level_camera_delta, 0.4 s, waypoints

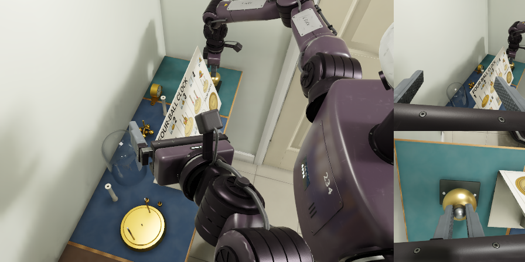R 67 920 933, 0 100 0, -13 0 -99, 18. L -47 425 303, -40 36 84, 91 27 31, 110. Base. Camera 1017, 0 82 57, 100 0 0

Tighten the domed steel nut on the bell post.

R499499501500529500491 L500500500500500500500 B500500500
